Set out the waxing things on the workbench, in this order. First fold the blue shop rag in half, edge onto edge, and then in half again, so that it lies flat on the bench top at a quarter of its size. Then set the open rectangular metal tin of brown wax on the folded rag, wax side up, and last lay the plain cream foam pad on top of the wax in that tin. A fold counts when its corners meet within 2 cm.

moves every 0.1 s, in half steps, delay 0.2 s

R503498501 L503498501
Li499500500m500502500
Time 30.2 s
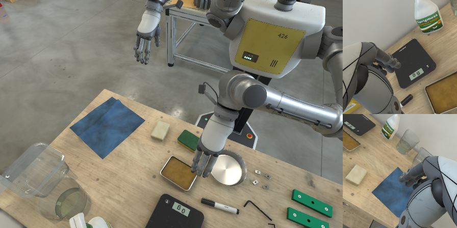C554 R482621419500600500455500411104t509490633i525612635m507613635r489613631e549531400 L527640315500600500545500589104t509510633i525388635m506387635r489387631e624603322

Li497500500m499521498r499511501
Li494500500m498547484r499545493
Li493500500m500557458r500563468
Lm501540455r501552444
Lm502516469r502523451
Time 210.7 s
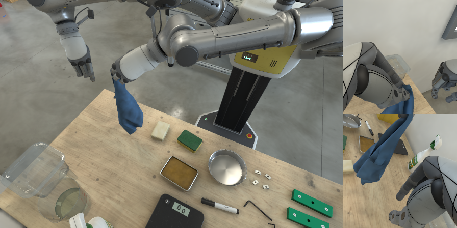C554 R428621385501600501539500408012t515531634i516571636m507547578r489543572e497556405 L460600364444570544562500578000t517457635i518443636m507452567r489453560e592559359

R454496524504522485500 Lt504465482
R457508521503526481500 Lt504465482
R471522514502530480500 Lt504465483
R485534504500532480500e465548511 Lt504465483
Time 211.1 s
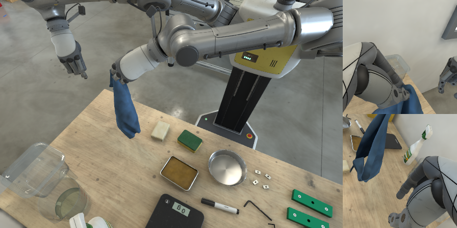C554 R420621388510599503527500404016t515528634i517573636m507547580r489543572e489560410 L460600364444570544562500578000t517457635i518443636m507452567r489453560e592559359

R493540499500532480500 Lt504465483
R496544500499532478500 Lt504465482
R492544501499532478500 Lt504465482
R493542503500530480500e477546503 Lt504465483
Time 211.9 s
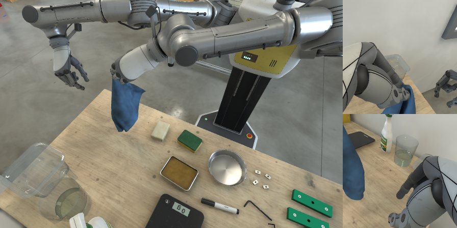C554 R415638389540591493484500401016t515528634i517573636m507547580r489543572e478576414 L460600364444570544562500578000t517457635i518443636m507452567r489453560e592559359

Lt504465483
L503498503t504465483
Lt504465482
Lt504465483
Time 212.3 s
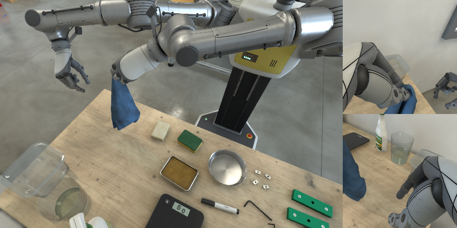C554 R415639389542591492479501402016t515528634i517573636m507547580r489543572e478577414 L460600364444570544562500578000t517457635i518443636m507452567r489453560e592559359

Lt504465482
Lt504465483
L504498498t504465483
Lt504465482
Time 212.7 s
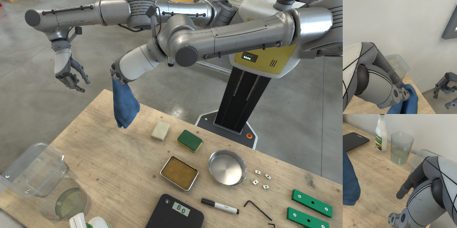C554 R415639389542591492479501402016t515528634i517573636m507547580r489543572e478577414 L460600364444570544562500578000t517457635i518443636m507452567r489453560e592559359

Lt504465482
L504498500t504465483
Lt504465483
Lt504465483
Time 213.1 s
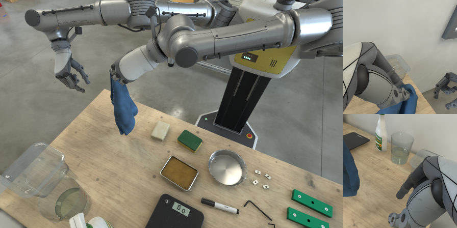C554 R415639389542591492480501402016t515528634i517573636m507547580r489543572e478577414 L460601364444570544562500578000t517457635i518443636m507452567r489453560e592559359

Lt504465482
Lt504465482
Lt504465483
Lt504465483
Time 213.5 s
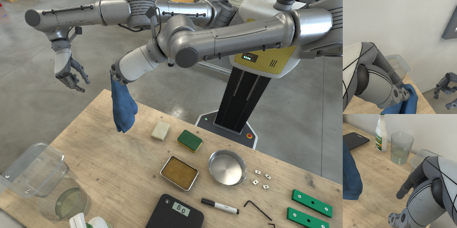C554 R415639389542591492480501402016t515528634i517573636m507547580r489543572e478577414 L460601363444570544562500578000t517457635i518443636m507452567r489453560e592559359

Lt504465483
Lt504465482
Lt504465482
Lt504465483
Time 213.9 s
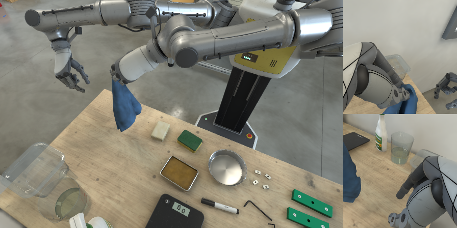C554 R415639389542591492480501402016t515528634i517573636m507547580r489543572e478577414 L460601363444570544562500578000t517457635i518443636m507452567r489453560e592559359

Lt504465483
Lt504465483
Lt504465482
Lt504465482
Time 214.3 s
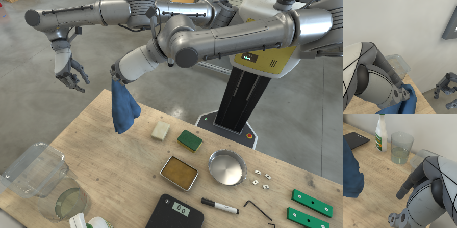C554 R415639389542591492480501402016t515528634i517573636m507547580r489543572e478577414 L460601363444570544562500578000t517457635i518443636m507452567r489453560e592559359

Lt504465483
Lt504465483
Lt504465483
Lt504465482
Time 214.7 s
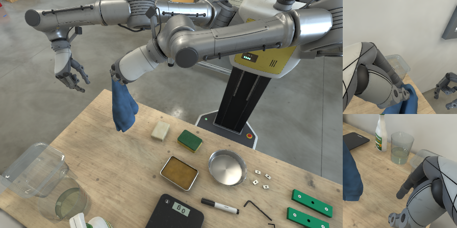C554 R415639389542591492480501402016t515528634i517573636m507547580r489543572e478577414 L460601363444570544562500578000t517457635i518443636m507452567r489453560e592559359

Lt504465482
Lt504465483
Lt504465483
Lt504465483
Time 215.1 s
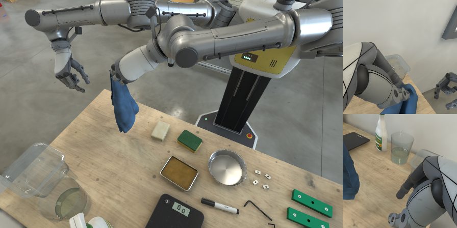C554 R415639389542591492480501402016t515528634i517573636m507547580r489543572e478577414 L460601363444570544562500578000t517457635i518443636m507452567r489453560e592559359

Lt504465482
Lt504465482
Lt504465483
Lt504465483
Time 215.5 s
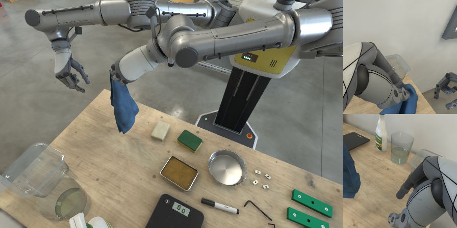C554 R415639389542591492480501402016t515528634i517573636m507547580r489543572e478577414 L460601363444570544562500578000t517457635i518443636m507452567r489453560e592559359

Lt504465483
Lt504465482
Lt504465482
Lt504465483
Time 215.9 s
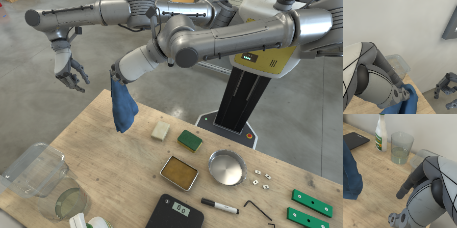C554 R415639389542591492480501402016t515528634i517573636m507547580r489543572e478577414 L460601363444570544562500578000t517457635i518443636m507452567r489453560e592559359

Lt504465483
Lt504465483
Lt504465482
Lt504465482
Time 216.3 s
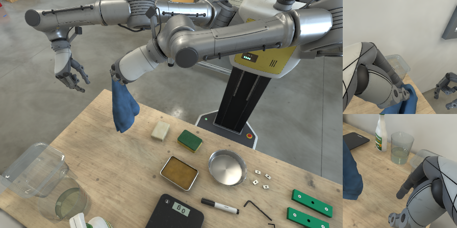C554 R415639389542591492480501402016t515528634i517573636m507547580r489543572e478577414 L460601363444570544562500578000t517457635i518443636m507452567r489453560e592559359

Lt504465483
Lt504465483
Lt504465483
Lt504465482
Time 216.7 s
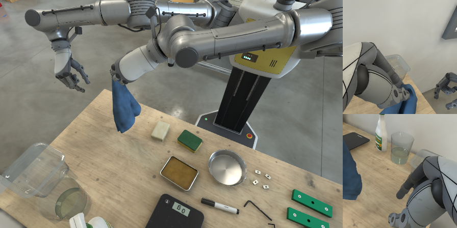C554 R415639389542591492480501402016t515528634i517573636m507547580r489543572e478577414 L460601363444570544562500578000t517457635i518443636m507452567r489453560e592559359

Lt504465482
Lt504465483
Lt504465483
Lt504465483
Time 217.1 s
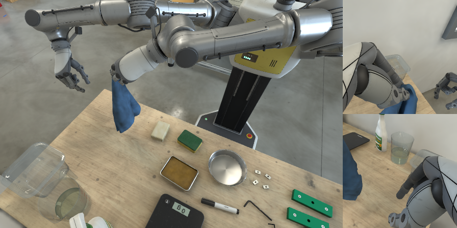C554 R415639389542591492480501402016t515528634i517573636m507547580r489543572e478577414 L460601363444570544562500578000t517457635i518443636m507452567r489453560e592559359

Lt504465482
Lt504465482
Lt504465483
Lt504465483
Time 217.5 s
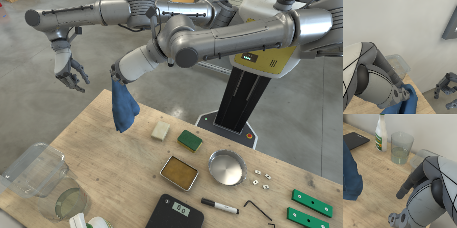C554 R415639389542591492480501402016t515528634i517573636m507547580r489543572e478577414 L460601363444570544562500578000t517457635i518443636m507452567r489453560e592559359

Lt504465483
Lt504465482
Lt504465482
Lt504465483
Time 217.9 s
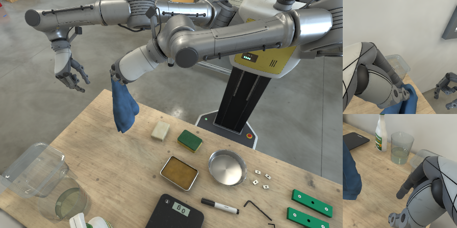C554 R415639389542591492480501402016t515528634i517573636m507547580r489543572e478577414 L460601363444570544562500578000t517457635i518443636m507452567r489453560e592559359

Lt504465483
Lt504465483
Lt504465482
R506498499499500498500t500501501i499497500 Lt504465482
R513500499498504494500t500501500i500497499 Lt504465483
R521504498497510488500t501509498i501490497m500500498r500501498 Lt504465483
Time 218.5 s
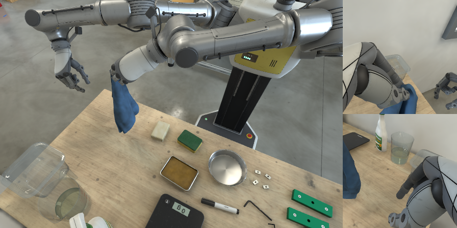C554 R415639389542591492480501402016t515528634i517573636m507547580r489543572e478577414 L460601363444570544562500578000t517457635i518443636m507452567r489453560e592559359

R526506495497516482500t500502500i500499500m499500500r500500499 Lt504465483
R532508493496518480500t500504499i500497499m500500499 Lt504465482
R535510491496520476500t500509498i501492498m500500497r500500497 Lt504465482
R538510492495522474500t500498501i500503501m500500501r500500501 Lt504465483
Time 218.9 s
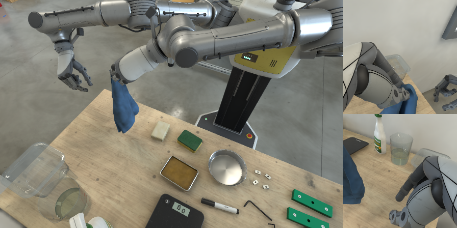C554 R419641387550586486471501404009t516532634i517568635m507547580r489543571e479576412 L460601363444570544562500578000t517457635i518443636m507452567r489453560e592559359

R538510492495524474500i499506502 Lt504465483
R538512492495522474500 Lt504465483
R538512492495522474500 Lt504465482
R538512492495522474500 Lt504465482
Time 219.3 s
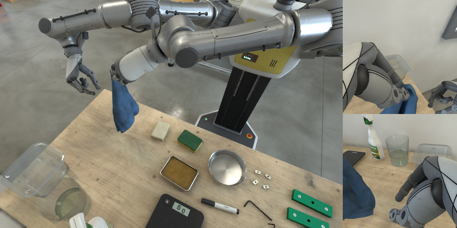C554 R427643385561575474456505410011t515532634i517570635m507547580r489543571e482575409 L460601363444570544562500578000t517457635i518443636m507452567r489453560e592559359

R538512492495522474500 Lt504465483
R539514490496520476500e509512481 Lt504465483
R544516486498512486500e517518469 Lt504465483
R546518480499506494500e523514466 Lt504465482
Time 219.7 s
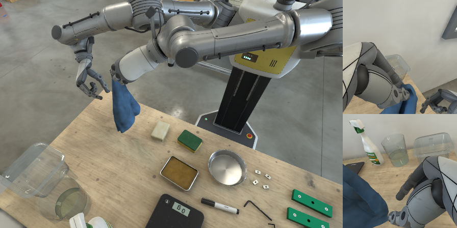C554 R434646383569561461444511418012t515530635i516570635m507547581r489543572e484574406 L460601363444570544562500578000t517457635i518443636m507452567r489453560e592559359

R541518478 Lt504465482
R534514483 L505496502t504465483
R524510490 Lt504465483
R517506493 Lt504465483
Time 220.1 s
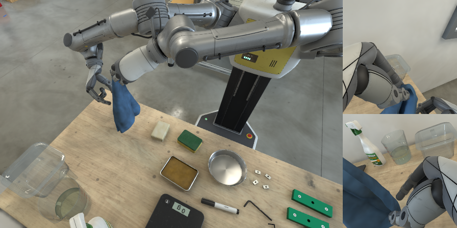C554 R442649379570557457441513421012t515530635i516570635m507547581r489543572e488575401 L460601363444570544562500578000t517457635i518443636m507452567r489453560e592560359

Lt504465482
Lt504465482
Rt501502500i500499500 Lt504465483
Rt501506500i500496500 Lt504465483
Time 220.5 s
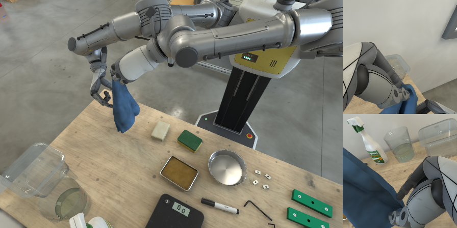C554 R445651377570557457441514420012t515530635i516570635m507547581r489543572e490575399 L460601364444570544562500578000t517457635i518443636m507452567r489453560e592560359

Rt501506500i500495500 Lt504465483
Rt501506500i500495500 Lt504465482
Rt501505500i501495500 Lt504465482
Rt501505500i501495500 Lt504465483
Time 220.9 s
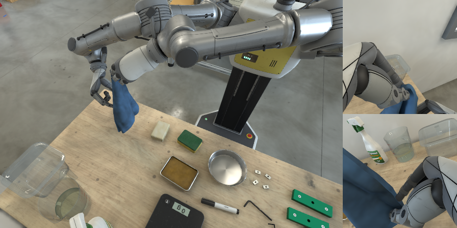C554 R445651377570557458441514420006t516535635i517567636m507547580r489543572e490575399 L460601364444570544562500578000t517457635i518443636m507452567r489453560e592560359

Rt501505500i501495500 Lt504465483
Rt501505500i500495500 Lt504465483
Rt501505500i500495500 Lt504465482
Rt501505500i501494499 Lt504465482
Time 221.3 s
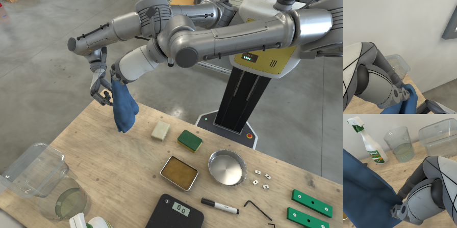C554 R445651377570557458441514420000t517542635i518560636m507547580r489543572e490575399 L460601363444570544562500578000t517457635i518443636m507452567r489453560e592560359

Rt501507500i501493499 Lt504465483
Rt501507499i501493498 Lt504465483
Rt502512496i502487496m500500499r500500499 Lt504465483
Rt503526489i504475489m500500497r500500497 Lt504465482
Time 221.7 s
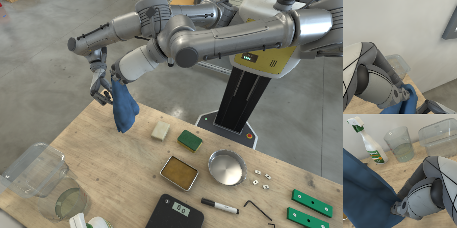C554 R445651377570557458441514420000t517544636i518559637m507547580r489543572e490575399 L460601363444570544562500578000t517457635i518443636m507452567r489453560e592560359

Rt505538482i507465482m500500496 Lt504465482
R505498502t505539480i507464480r500500497 Lt504465483
Rt505539481m500500497r500500497 Lt504465483
Rt505539481m500500497r500500497 Lt504465483
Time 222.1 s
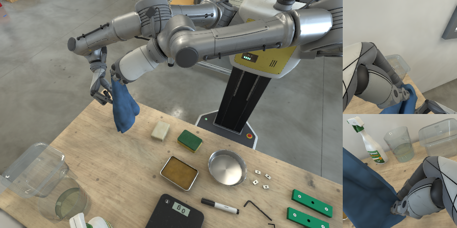C554 R445651377570557458441514420000t517544636i519556636m507547577r489543569e490575399 L460601364444570544562500578000t517457635i518443636m507452567r489453560e592560359

Rt505539481m500500497r500500497 Lt504465482
Rt505539481m500500497r500501497 Lt504465482
Rt505539481m500500497r500501497 Lt504465483
Rt505539481m500500497r500501497 Lt504465483
Rt505539481m500500497 Lt504465483
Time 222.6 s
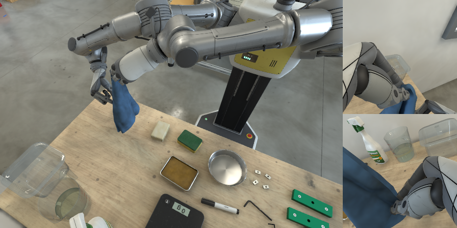C554 R445651377570557458441514420000t517543636i518556636m507547572r489544564e490575399 L460601364444570544562500578000t517457635i518443636m507452567r489453560e592560359

R498494501501498502500t505539481m500501497r500501498 Lt504465482
R486486504503498507500t505539481 L504498498t504465482
R475478507507498517500t505539481m500501499r500502499 L502498495499500498500t504465483
R462468508512496523500t505539481 L503498492t504465483
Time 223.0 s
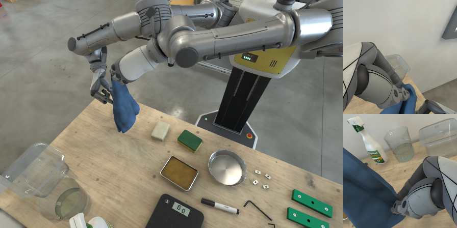C554 R444651377570558458442513420000t517543636i518556636m507548569r489545561e490575399 L460601363444570544562500578000t517457635i518443636m507452567r489453560e592560359

R451460508514494527500t505539481 L503498492500498500500t504465483
R445456508515494530500t505539481 L502500488t504465482
R442454507514494533500t505539481e500492504 L500502489t504465482
R442452503515494535500t505539481e500492504 L498506486498498501500t504465483
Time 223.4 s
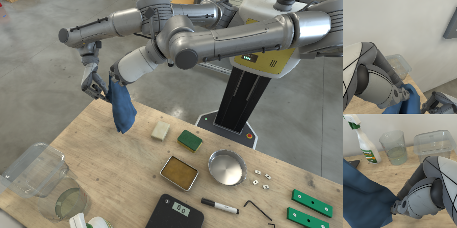C554 R434645379560572466442510419000t517543636i518556636m507548568r489547560e491573399 L459601361444571544561500579000t517457635i518443636m507452567r489453560e591561359

R444450500515494535500t505539481 L497510484t504465483
R444450496515494535500t505539481 L496518480500496500500t504465483
R445450489514494538500t505539481 L493526475500496500500t504465483
R446450482514494538500t505539481 L492536471500496500500t504465482
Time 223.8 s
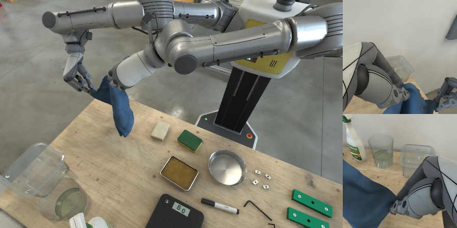C554 R421636380542588477444506417000t517543636i518556636m507548568r489547560e492571400 L458603358444571543561500580000t517457635i518443636m507452567r489453560e590565358

R450454476513494536500t505539481 L491542469500496500500t504465482
R460462472513496531500t505539481 L488552468500496500500t504465482
R468470472514496527500t505539481 L488556468498496501500t504465483
R474478474512496523500t505539481 L490550472t504465483
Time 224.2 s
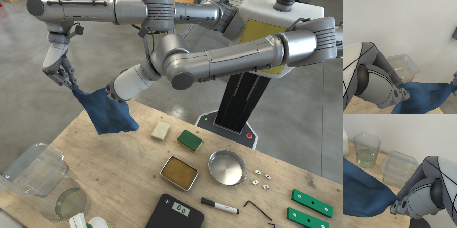C554 R408627376520597488447500415000t517543636i518556636m507548568r489547560e493572398 L455611351443571541558500581000t517457635i518443636m507452567r489453560e586574357

R482484479510498518500t505539481 L495538478t504465483
R490490487506498513500t505539481 L499526487501498502500t504465482
R497492493503498507500t505539481 L501516493t504465482
R501494497502500504500t505539481e493504503 Lt504465483
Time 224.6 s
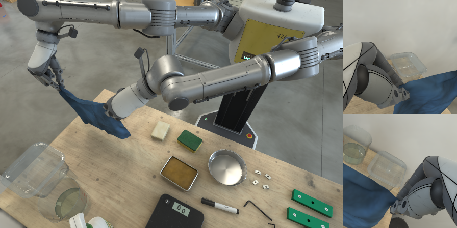C554 R402623371506600497449500414000t517543636i518556636m507548568r489547560e494574396 L452622345443571540557500582000t517457635i518443636m507452567r489453560e584583356

R503496501t505539481 Lt504465483
Rt505539481 Lt504465483
Rt505539481 Lt504465482
Rt505539481 L505498502t504465482
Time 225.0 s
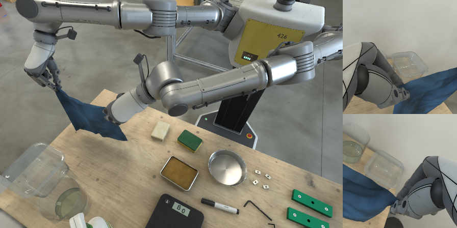C554 R401623370503600498449500414000t517543636i518556636m507548568r489547560e494573396 L452623344442571540557500582000t517457635i518443636m507452567r489453560e584584356

Rt505539481 Lt504465483
Rt505539481 Lt504465483
Rt505539481 Lt504465483
Rt505539481 Lt504465482
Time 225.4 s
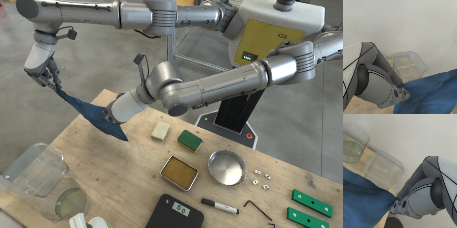C554 R401623370503600498449500414000t517543636i518556636m507548568r489547560e494573396 L452623344442571540557500582000t517457635i518443636m507452567r489453560e583584356

Rt505539481 Lt504465482
Rt505539481 Lt504465483
Rt505539481 Lt504465483
Rt505539481 Lt504465483
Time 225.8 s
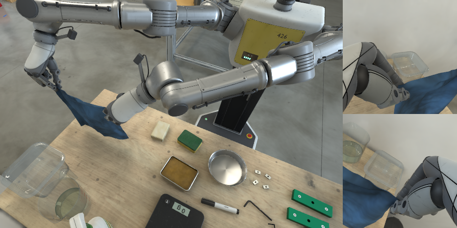C554 R401623370503600498449500414000t517543636i518556636m507548568r489547560e494573396 L452623344442571540557500582000t517457635i518443636m507452567r489453560e583584356

Rt505539481 Lt504465482
Rt505539481 Lt504465482
Rt505539481 Lt504465483
Rt505539481 Lt504465483
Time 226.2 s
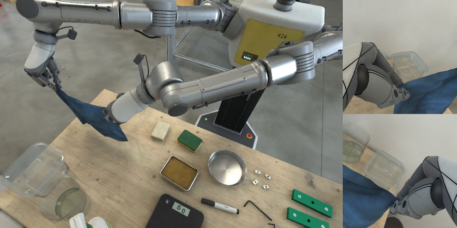C554 R401623370503600498449500414000t517543636i518556636m507548568r489547560e494573396 L452623344442571540557500582000t517457635i518443636m507452567r489453560e583584356

Rt505539481 Lt504465483
Rt505539481 Lt504465482
Rt505539481 Lt504465482
Rt505539481 Lt504465483
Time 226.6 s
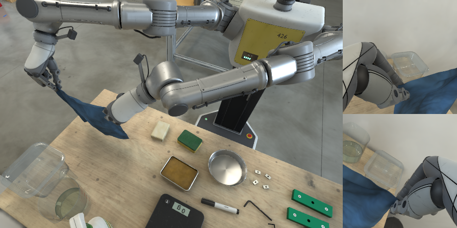C554 R401623370503600498449500414000t517544636i518556636m507548568r489547560e494573396 L452623344442571540557500582000t517457635i518443636m507452567r489453560e583584356

Rt505539481 Lt504465483
Rt505539481 Lt504465483
Rt505539481 Lt504465482
Rt505539481 Lt504465482
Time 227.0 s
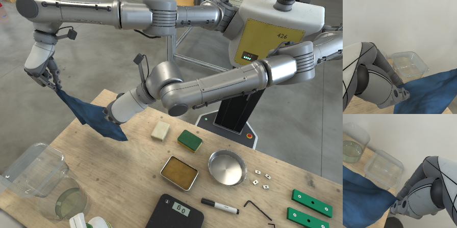C554 R401623370503600498449500414000t517544636i518556636m507548568r489547560e494573396 L452623344442571540557500582000t517457635i518443636m507452567r489453560e583584356

Rt505539481 Lt504465483
Rt505539481 Lt504465483
Rt505539481 Lt504465483
Rt505539481 Lt504465482
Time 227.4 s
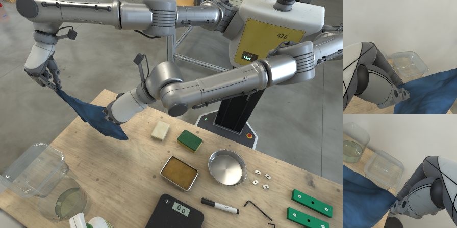C554 R401623370503600498449500414000t517544636i518556636m507548568r489547560e494573396 L452623344442571540557500582000t517457635i518443636m507452567r489453560e583584356

Rt505539481 Lt504465482
Rt505539481 Lt504465483
Rt505539481 Lt504465483
Rt505539481 Lt504465483
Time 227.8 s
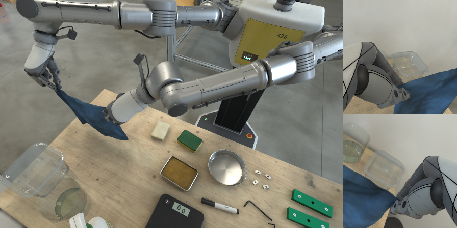C554 R401623370503600498449500414000t517544636i518556636m507548568r489547560e494573396 L452623344442571540557500582000t517457635i518443636m507452567r489453560e583584356

Rt505539481 Lt504465482
Rt505539481 Lt504465482
Rt505539481 Lt504465483
Rt505539481 Lt504465483
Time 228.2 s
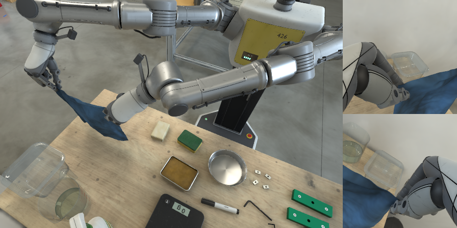C554 R401623370503600498449500414000t517544636i518556636m507548568r489547560e494573396 L452623344442571540557500582000t517457635i518443636m507452567r489453560e583584356

Rt505539481 Lt504465483
Rt505539481 Lt504465482
Rt505539481 Lt504465482
Rt505539481 Lt504465483
Rt505539481 Lt504465483
Rt505539481 Lt504465483
Rt505539481 Lt504465482
Rt505539481 Lt504465482
Rt505539481 Lt504465483
Rt505539481 Lt504465483
Rt505539481 Lt504465483
Rt505539481 Lt504465482
Rt505539481 Lt504465482
Rt505539481 Lt504465483
Rt505539481 Lt504465483
Rt505539481 Lt504465483
Rt505539481 Lt504465482
Rt505539481 Lt504465482
Rt505539481 Lt504465483
Rt505539481 Lt504465483
Rt505539481 Lt504465483
Rt505539481 Lt504465482
Rt505539481 Lt504465482
Rt505539481 Lt504465483
Rt505539481 Lt504465483
Rt505539481 Lt504465483
Rt505539481 Lt504465482
Rt505539481 Lt504465482
Rt505539481 Lt504465483
Rt505539481 Lt504465483
Rt505539481 Lt504465483
Rt505539481 Lt504465482
Rt505539481 Lt504465482
Rt505539481 Lt504465483
Rt505539481 Lt504465483
Rt505539481 Lt504465483
Rt505539481 Lt504465482
Rt505539481 Lt504465482
Rt505539481 Lt504465483
Rt505539481 Lt504465483
Rt505539481 Lt504465483
Rt505539481 Lt504465482
Rt505539481 Lt504465482
Rt505539481 Lt504465483
Rt505539481 Lt504465483
Rt505539481 Lt504465483
Rt505539481 Lt504465482
Rt505539481 Lt504465482
Rt505539481 Lt504465483
Rt505539481 Lt504465483
Rt505539481 Lt504465483
Rt505539481 Lt504465482
Rt505539481 Lt504465482
Rt505539481 Lt504465483
Rt505539481 Lt504465483
Rt505539481 Lt504465483
Rt505539481 Lt504465482
Rt505539481 Lt504465482
Rt505539481 Lt504465483
Rt505539481 Lt504465483
Rt505539481 Lt504465483
Rt505539481 Lt504465482
Rt505539481 Lt504465482
Rt505539481 Lt504465483
Rt505539481 Lt504465483
Rt505539481 Lt504465483
Rt505539481 Lt504465482
Rt505539481 Lt504465482
Rt505539481 Lt504465483
Rt505539481 Lt504465483
Rt505539481 Lt504465483
Rt505539481 Lt504465482
Rt505539481 Lt504465482
Rt505539481 Lt504465483
Rt505539481 Lt504465483
Rt505539481 Lt504465483
Rt505539481 Lt504465482
Rt505539481 Lt504465482
Rt505539481 Lt504465483
Rt505539481 Lt504465483
Rt505539481 Lt504465483
Rt505539481 Lt504465482
Rt505539481 Lt504465482
Rt505539481 Lt504465483
Rt505539481 Lt504465483
Rt505539481 Lt504465483
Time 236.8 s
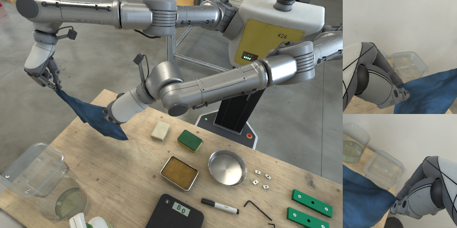C554 R401623370503600498449500414000t517544636i518556636m507548568r489547560e494573396 L452623344442571540557500582000t517457635i518443636m507452567r489453560e583584356

Rt505539481 Lt504465482
Rt505539481 Lt504465482
Rt505539481 Lt504465483
Rt505539481 Lt504465483
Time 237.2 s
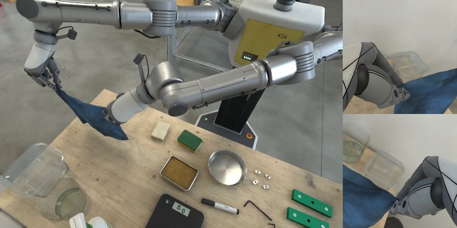C554 R401623370503600498449500414000t517543636i518556636m507548568r489547560e494573396 L452623344442571540557500582000t517457635i518443636m507452567r489453560e583584356

Rt505539481 Lt504465483
Rt505539481 Lt504465482
Rt505539481 Lt504465482
Rt505539481 Lt504465483
Rt505539481 Lt504465483
Rt505539481 Lt504465483
Rt505539481 Lt504465482
Rt505539481 Lt504465482
Rt505539481 Lt504465483
Rt505539481 Lt504465483
Rt505539481 Lt504465483
Rt505539481 Lt504465482
Rt505539481 Lt504465482
Rt505539481 Lt504465483
Rt505539481 Lt504465483
Rt505539481 Lt504465483
Rt505539481 Lt504465482
Rt505539481 Lt504465482
Rt505539481 Lt504465483
Rt505539481 Lt504465483
Rt505539481 Lt504465483
Rt505539481 Lt504465482
Rt505539481 Lt504465482
Rt505539481 Lt504465483
Rt505539481 Lt504465483
Rt505539481 Lt504465483
Rt505539481 Lt504465482
Rt505539481 Lt504465482
Rt505539481 Lt504465483
